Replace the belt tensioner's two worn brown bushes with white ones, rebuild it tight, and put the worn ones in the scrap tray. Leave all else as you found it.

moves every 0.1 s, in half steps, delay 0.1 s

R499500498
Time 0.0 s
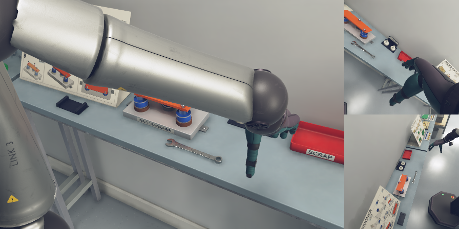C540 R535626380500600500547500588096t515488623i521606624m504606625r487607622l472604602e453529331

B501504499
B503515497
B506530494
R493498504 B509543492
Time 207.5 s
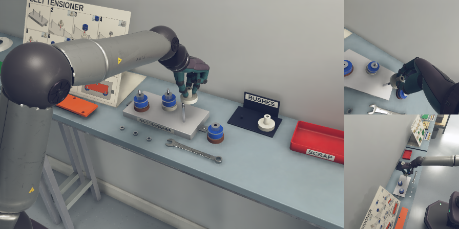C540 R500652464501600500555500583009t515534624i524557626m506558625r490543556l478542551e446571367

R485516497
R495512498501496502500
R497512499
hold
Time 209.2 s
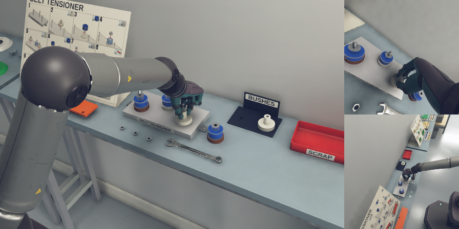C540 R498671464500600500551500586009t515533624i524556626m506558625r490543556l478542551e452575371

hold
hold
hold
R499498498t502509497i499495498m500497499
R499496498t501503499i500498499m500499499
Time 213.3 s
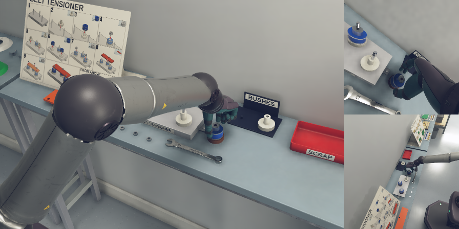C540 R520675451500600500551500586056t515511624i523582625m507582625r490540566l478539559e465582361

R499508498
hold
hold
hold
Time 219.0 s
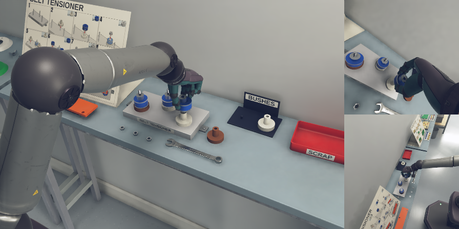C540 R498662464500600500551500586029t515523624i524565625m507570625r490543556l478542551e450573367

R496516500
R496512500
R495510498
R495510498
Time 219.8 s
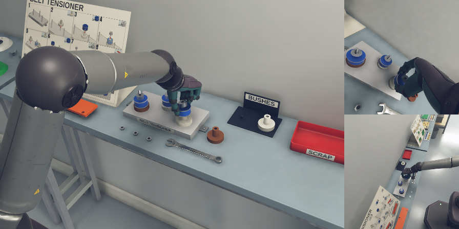C540 R497666465500600500551500586029t515523624i524565625m507570625r490543556l478542551e450574369

hold
R501504497
R501512497
R499518498
R499522498t503531489m499482493
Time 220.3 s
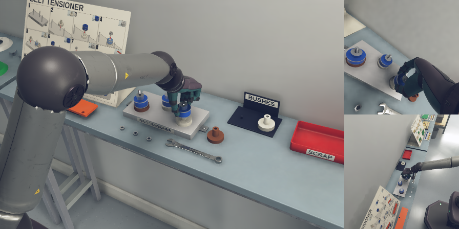C540 R497667465500600500551500586029t515523624i524565625m507570625r490543556l478542551e451574369

R499522498
R499520498
hold
hold
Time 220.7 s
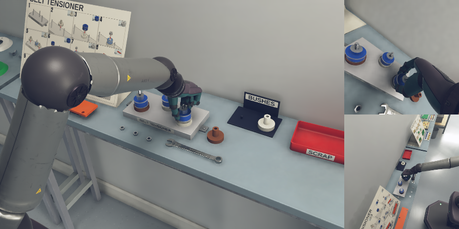C540 R497671465500600500551500586029t516524624i524565625m506571625r490543556l478542551e452575370

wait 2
Rt501516496i499495499m500490497
R499498498t500499500i500499500m500499500
R499496498t500498500i500502500m500502500
R499494498t500497500i500504500m500504500
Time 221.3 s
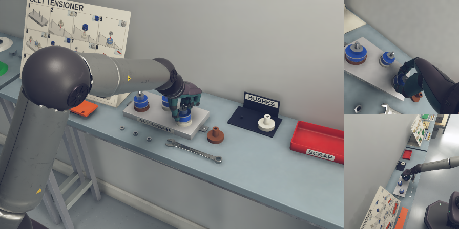C540 R497671465500600500551500586032t516522624i524566625m506571626r490543556l478542551e452575371

R499490498t500492500i500513500m500510500r500499502l500499501
R499484498t500485499i500518500m500516499r500500504l501497503
R499472498t500488500m500510500r500499504l500499504
R497460499t499494500r500498506l501499503
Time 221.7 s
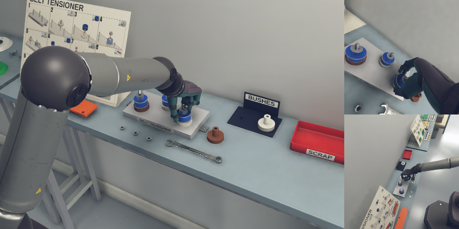C540 R497670465500600500551500586051t516514624i524578625m507581626r490542558l478540552e451574370

R490438503r500498505l501500505
R477422512m500499500r500499504
R441428534t500501500l500500504
R403448556r500500502l500500502
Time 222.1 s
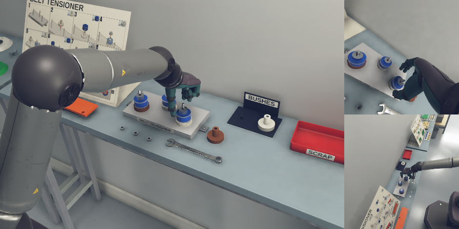C540 R495660466500600500551500586063t515508624i524585625m507586626r490540565l479539558e447572368

R376472573e450486538
R365492579e455492547
R380520569e466500552
R402546555e477508555
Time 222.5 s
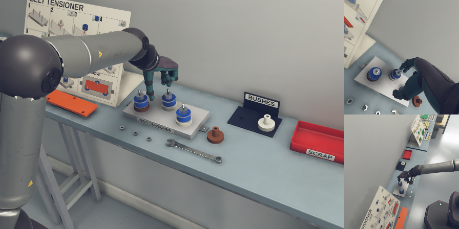C540 R476656477500600500551500586062t515508624i524585625m507585626r490540566l478539560e439570375

R438564533
R468570517
R487568505
R496564500
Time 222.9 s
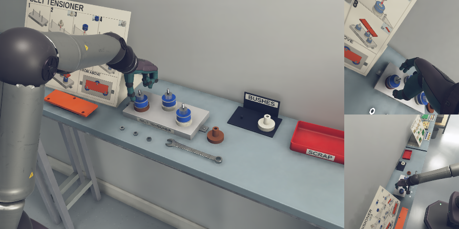C540 R467664483500600500551500586062t515508624i524585625m507585626r490540566l478539560e438571381

R498552496
R500540496
R501522497
R501512497
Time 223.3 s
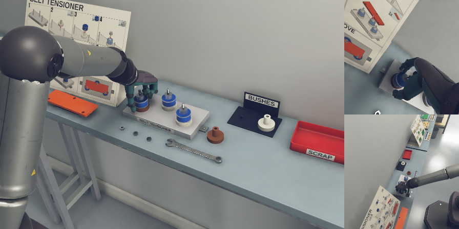C540 R466674483500600500551500586062t515508624i524585625m507585626r490540566l478539560e438573386

hold
hold
hold
hold
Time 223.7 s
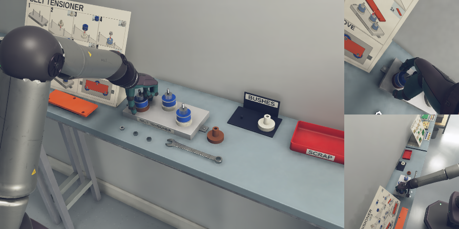C540 R466675483500600500551500586062t515508624i524585625m507585626r490540566l478539560e438573386

Rt500505500i500494500m500495500
hold
Rt500505500i500495500m500495500
Rt500504500i500495500m500495500
Rt500504500i500495500m500494500
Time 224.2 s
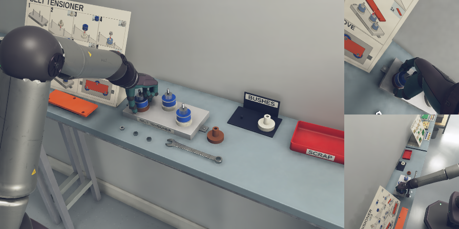C540 R466675483500600500551500586052t515513624i524580625m506580626r490540566l478539560e438574386

Rt500504500i500495500m500494500
Rt500504500i500495500m500494500
Rt500499500i500495500m500494500
Ri500495500m500499499
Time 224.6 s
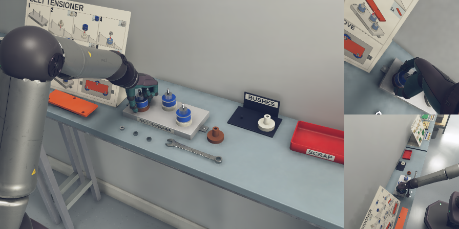C540 R466675483500600500551500586043t515516624i524573625m506574626r490540566l478539560e438573386

Rt500507500i499499500m500497499
Rt501521497i499495499m500492497r500500497l500500498
Rt502531492i498489497m499486495l501500497
R501494497i499487497r500500497
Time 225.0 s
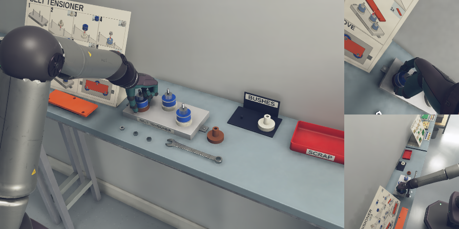C540 R466675483500600500551500586039t515518624i524572625m506573625r490540564l478539558e438573386

R501490497t502521495i499490498m499488496r500500497l501501497
R501480497
R501474497r500500497l500500498
R501464497r500501497l500500498
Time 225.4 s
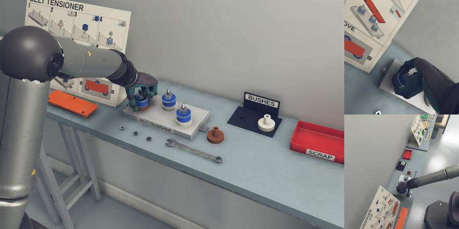C540 R466674483500600500551500586039t515518624i524572625m506573625r490540561l479540555e438573386

R501454497
R502440499t501521496r500501497l500501498
R502430499
R501426497t500523495r500501498l500501498
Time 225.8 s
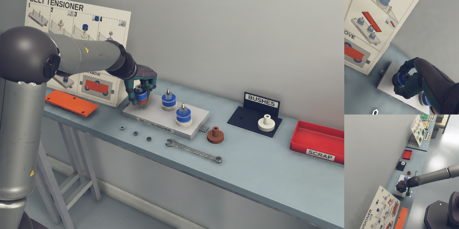C540 R466665483500600500551500586039t515518624i524571625m506572625r490541557l478541552e437571381

R501430497t501526493i498489497m500487496
R501446497t501529492i498487497m500486496r500501499l500501499
R501466497t502531491i498486496m500485495r500501499
hold
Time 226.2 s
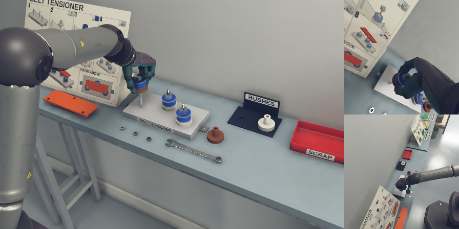C540 R466657483500600500551500586038t514519624i523571625m506573625r490542556l478542551e436570378

hold
hold
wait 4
R483498493
R462498488
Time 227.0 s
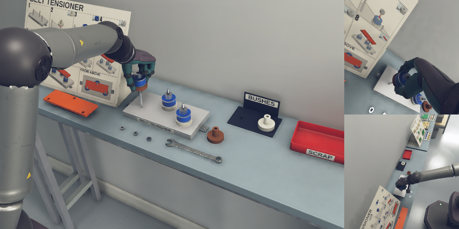C540 R466656483500600500551500586038t514519624i523571625m506573625r490543556l478542551e436570378

R434498483
R416496479
R396498474
R385504471
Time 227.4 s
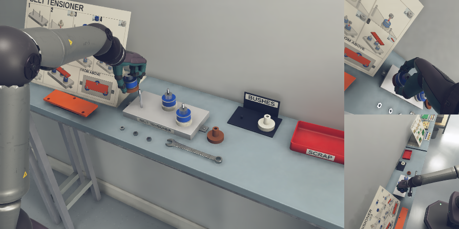C540 R456656481500600500551500586038t514519624i523571625m506573625r490543556l478542551e429567375

R389528471
R405556476e476496506
R437582484
R468594490
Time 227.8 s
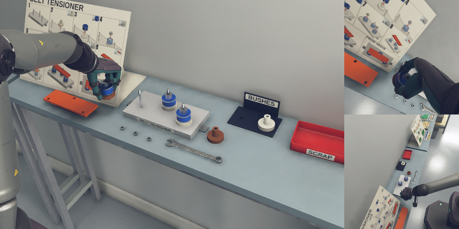C540 R439661477500600500551500586038t514519624i523571625m506573625r490543556l478542551e424566375

R487590493
R495578496
R498558496
R498542496
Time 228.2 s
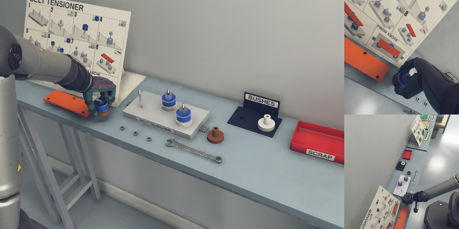C540 R436674476500600500551500586038t514519624i523571625m506573625r490543556l478542551e424568381

R500528496
R500522496
R501512497
hold
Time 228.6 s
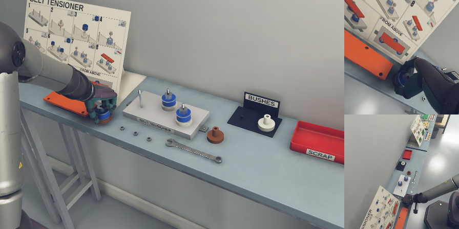C540 R436680476500600500551500586038t514519624i523571625m506573625r490543556l478542551e424569385

hold
hold
Rt502523495i499490498m500488497
Rt501508499i500496499m500496499
R501496497t500499500i500501500m500501500
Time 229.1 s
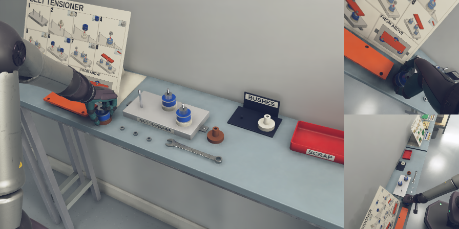C540 R436681476500600500551500586038t514519624i524571625m506573625r490543556l478542551e423569385

R501494497t500497500i500503500m500503500
R501488497t500496500i500505500m500505500
R501482497t500489499i500513500m500513499r500500503l501498502
R501472497t501491500i500511500m500510500r500499504l500499503
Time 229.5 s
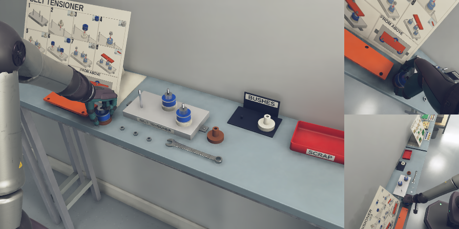C540 R436680476500600500551500586047t514514624i524576625m506578626r490543556l478542551e423569384

R501462497t501495500i500507500m500506500r500498507l501498505
R501450497r500499504l500499503
R501440497t500501500r500501503l501498503
R501428497r500500502l501499503
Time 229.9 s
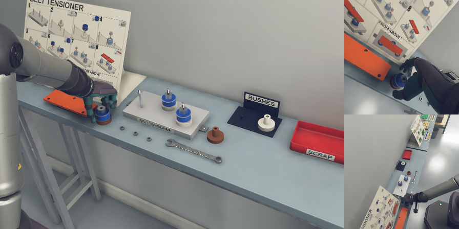C540 R436674476500600500551500586063t515507624i524585625m506586626r490541562l478540556e424567380

R501426497
R499442498r500500502
R501466497r500500502l500500501
Rr500499501
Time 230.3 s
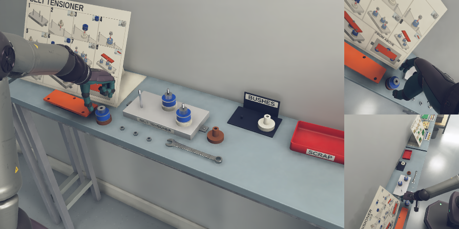C540 R436664476500600500551500586063t515508624i524585625m506586626r490541564l479539558e423566375

Rr500499501
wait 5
R500498496
hold
hold
R513474495500504500500t500512500i500488500m501488500
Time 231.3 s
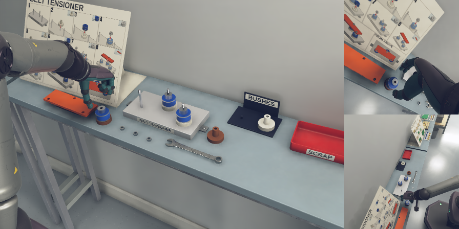C540 R436663476500600500551500586063t515508624i524585625m506586626r490540566l479539559e423565374

R532452492500508500500
R573450488500516500500t500512500i500488500m500488500
R612466481500524500500t500508500
R646484476500532500500t500502500i500496500m500495500
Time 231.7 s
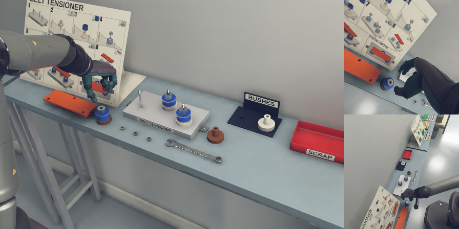C540 R441657475500600500554500584040t515519624i524573625m507574626r490540566l479539559e422565372

R663494474500536500500t500503500e536510508
R669498473500538500500i500498500m500497499e544512515
R672498474500540500500t501509498i499495499m500495498r500500498l500501499e549516519
R672498474502540499500t500501500i499500500m500500499r499500500l500500501
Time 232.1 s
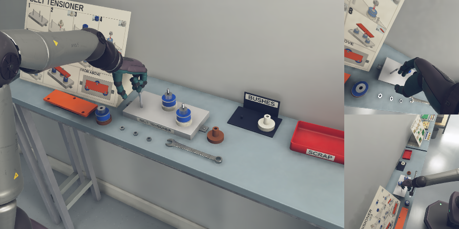C540 R468656472499600500571501571030t515524624i524569625m506569625r490540566l479539559e429567373

R673498471502540499500i500501500m500502500l500500501
R673498471501540497500m500503501r500500501
R673498471499540498500
R672500474499538498500
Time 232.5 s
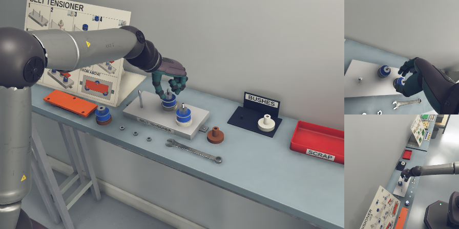C540 R496656468499600500585500553029t515525624i524569625m506569625r490540566l479539560e438571378

R672500474500538500500
R671500472502538499500e580552539
R671498472502540499500e582562540
R671498472501540497500e586572542
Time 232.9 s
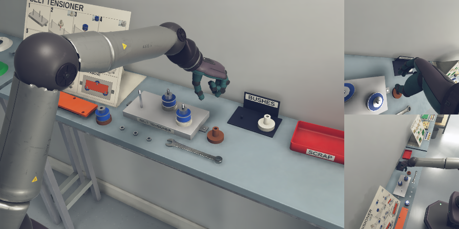C540 R520656465499600500593501537030t515525624i524569625m506570625r490540566l479539560e447576383

R668502474499538498500
R651520476499534498500
R625540479499528498500
R581558486501520497500
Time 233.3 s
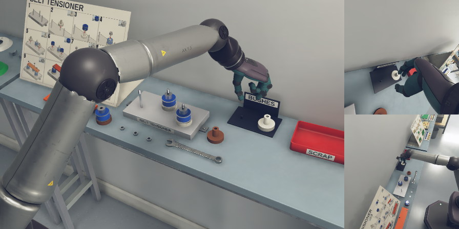C540 R547656461499600500599501516030t515525624i524569625m506570625r490540566l479539560e460588390

R543562491
R516546496
hold
R500508500500500500500
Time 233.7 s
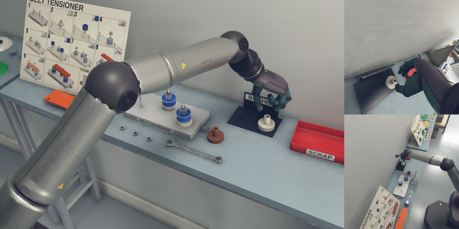C540 R558666460500600500600500508030t515525624i524569625m506570625r490540566l479539560e467597395

R499502498
hold
hold
hold
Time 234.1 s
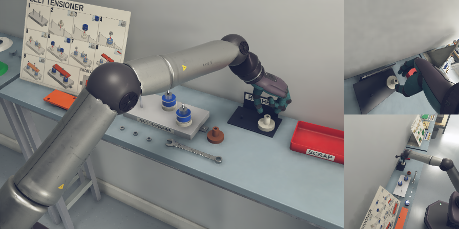C540 R558667460500600500600500508030t515525624i524569625m506570625r490540566l479539560e467598395

hold
R497496499
hold
hold
R497498499
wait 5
R499514498
R499530498
